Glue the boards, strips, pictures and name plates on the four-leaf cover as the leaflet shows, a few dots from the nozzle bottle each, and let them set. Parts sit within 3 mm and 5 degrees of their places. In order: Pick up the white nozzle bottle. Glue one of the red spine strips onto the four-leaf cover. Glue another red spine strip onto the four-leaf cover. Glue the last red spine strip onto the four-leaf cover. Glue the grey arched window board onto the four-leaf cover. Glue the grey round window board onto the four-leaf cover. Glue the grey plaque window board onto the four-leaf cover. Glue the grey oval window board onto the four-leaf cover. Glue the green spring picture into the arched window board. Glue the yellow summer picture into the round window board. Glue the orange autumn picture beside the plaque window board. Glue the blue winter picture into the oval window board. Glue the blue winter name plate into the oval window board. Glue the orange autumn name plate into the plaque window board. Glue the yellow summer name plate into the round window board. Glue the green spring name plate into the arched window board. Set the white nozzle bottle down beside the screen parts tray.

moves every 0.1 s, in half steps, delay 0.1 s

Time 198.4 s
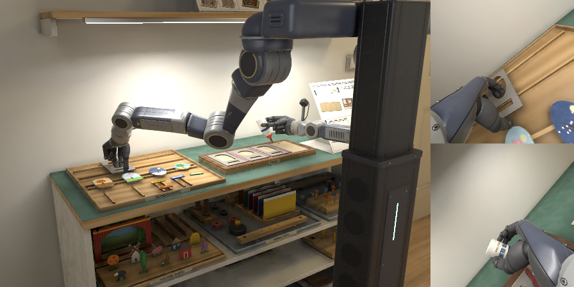C516 R553596660404513525525500597031t515521624i524567625m506568625r490542558l479541553e644592560 L420616588500600500552501415056t515488625i524418626m506418626r490459566l479461559e506573549

hold
hold
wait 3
R503490498
R508482501
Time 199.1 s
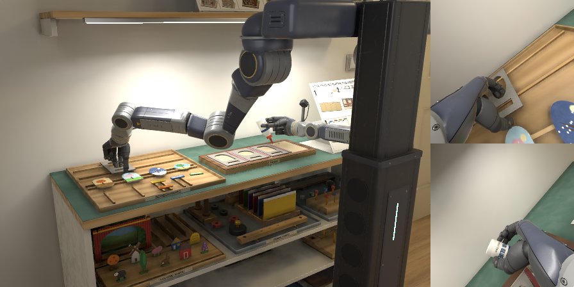C516 R553596660404514525525500597031t515521624i524567625m506568625r490542558l479541553e644592560 L420616588500600500552501415056t515488625i524418626m506418626r490459566l479461559e506573549

R520486510
R533494518
R542498523
R543498525
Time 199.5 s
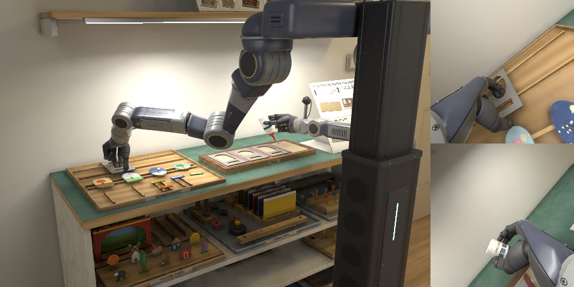C516 R558594663404514525525500597031t515521624i524567625m506568625r490542558l479541553e650589565 L420616588500600500552501415056t515488625i524418626m506418626r490459566l479461559e506573549

R538498521
R533500518
R522508509
R508514501
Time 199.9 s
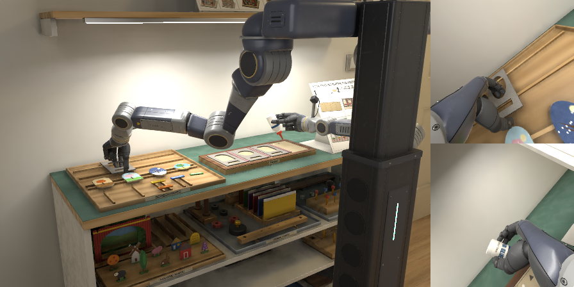C516 R566594668404514525525500597031t515521624i524567625m506568625r490542558l479541553e657586569 L420616588500600500552501415056t515488625i524418626m506418626r490459566l479461559e506573549

R500510497
hold
hold
hold
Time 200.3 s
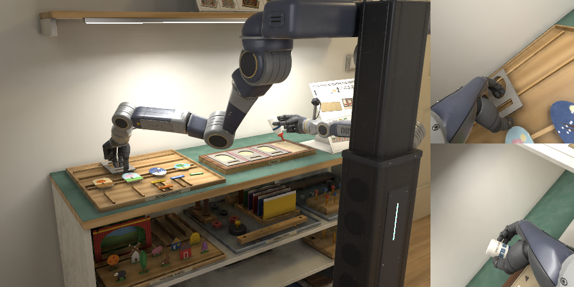C516 R566596668404513525525500597031t515521624i524567625m506568625r490542558l479541553e657586569 L420616588500600500552501415056t515488625i524418626m506418626r490459566l479461559e506573549

R502498499
R502496499
R502488493
R505482486
R510486473
R514494455
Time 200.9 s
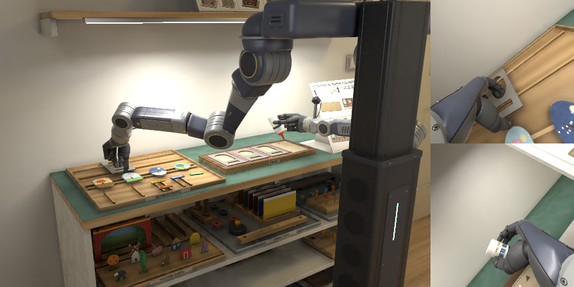C516 R567594666404513525526500597031t515521624i524567625m506568625r490542558l479541553e658585566 L420616588500600500552501415056t515488625i524418626m506418626r490459566l479461559e506573549

R517496445
R517496445
R518498444
R519500441 L500500500
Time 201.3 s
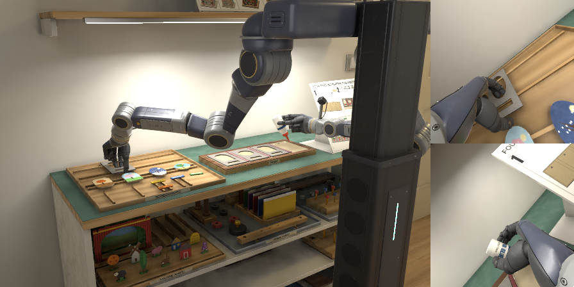C516 R570593655404513526526500597031t515521624i524567625m506568625r490542558l479541553e661584554 L420616588500600500552501415056t515488625i524418626m506418626r490459566l479461559e506573549

R519500441
R517500442
R515502446
R514504455
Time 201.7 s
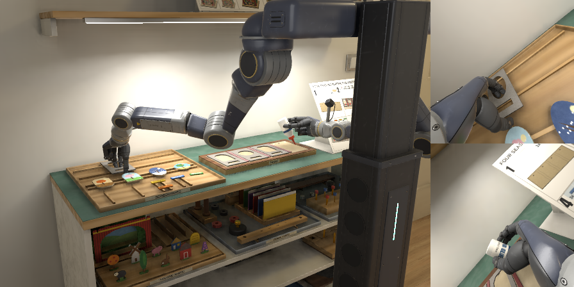C516 R574593643404513526526500597031t515521624i524567625m506568625r490542558l479541553e664580543 L420616588500600500552501415056t515488625i524418626m506418626r490459566l479461559e506573549

R509510471
R503516488
R502512496
hold
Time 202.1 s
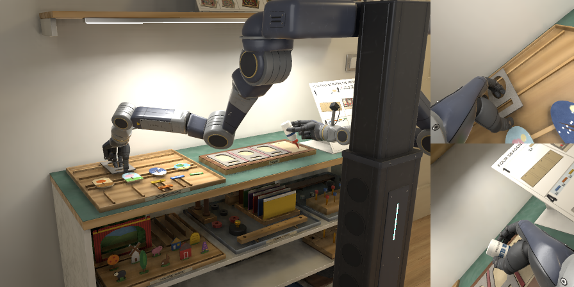C516 R576596638404513525526500597031t515521624i524567625m506568625r490542558l479541553e666578540 L420616588500600500552501415056t515488625i524418626m506418626r490459566l479461559e506573549

hold
hold
hold
R500496497
R502492499
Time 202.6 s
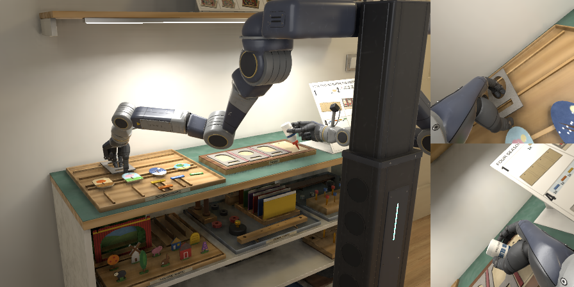C516 R576596638404513525525500597031t515521624i524567625m506568625r490542558l479541553e666578540 L420616588500600500552501415056t515488625i524418626m506418626r490459566l479461559e506573549

R502486499
R500484497
R502488499
R502492499
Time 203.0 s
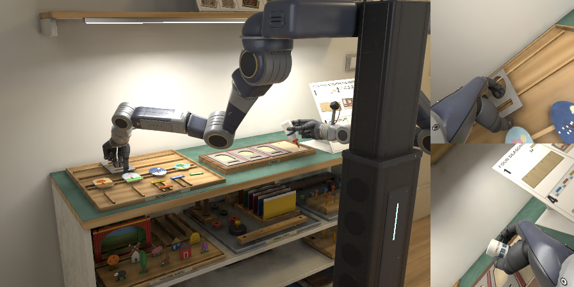C516 R576593638404514525525500597031t515521624i524567625m506568625r490542558l479541553e666578540 L420616588500600500552501415056t515488625i524418626m506418626r490459566l479461559e506573549

hold
hold
hold
R509488496500506500500 Lt500495500i500504500m500505500
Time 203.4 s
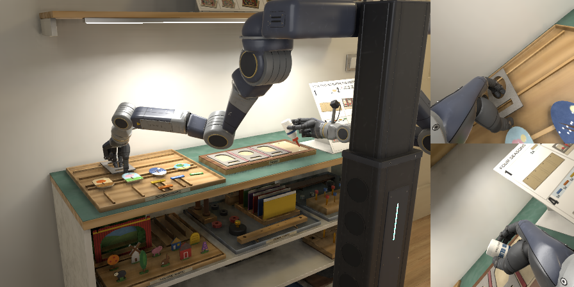C516 R576593638404513525525500597031t515521624i524567625m506568625r490542558l479541553e666578540 L420616588500600500552501415056t515488625i524418626m506418626r490459566l479461559e506573549

R521476492500510500500
R540470487500514500500 L500496497i500505500m500505500
R556474486500514500500 Lt500496500i500506500m500506500
R568480487500512497500 Lt500496500i500506500m500506500
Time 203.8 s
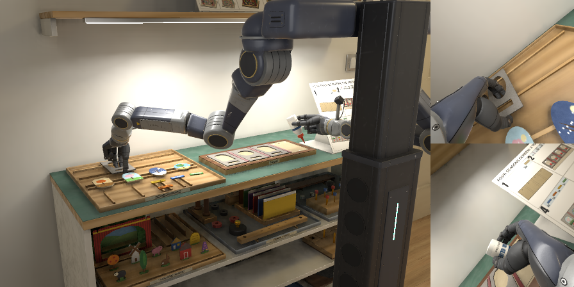C516 R584587636407514534535500594031t515521624i524567625m506568625r490542558l479541553e665575529 L420616588500600500552501415046t515484625i524423626m506423626r490459566l479461559e506573549

R573486488500512497500 Lt500500499i500502500m500501500
R576488488500512500500 Lt500495499i500502499m500501499
R573486488500510500500 Lt500491499i500503499m500502499r500500497l500500497
R573486488499510498500
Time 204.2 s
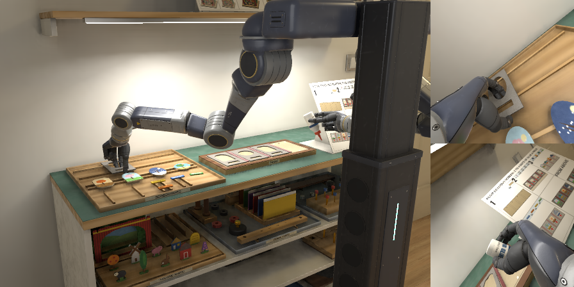C516 R600585634411516542543500590031t515521624i524567625m506568625r490542558l479541553e671564522 L420616588500600500552501415045t515484624i524424626m507425626r490459565l479461559e506573549

R575488487499512498500 Lt501492499i500504499m500504499r500500497l501500497
R574490490499512498500 Li500505499r500500497l501499498
R575492494500512500500e511460477 Ll501499498
R574494502500512500500 Lm499504499r500500497l500500498e502496506
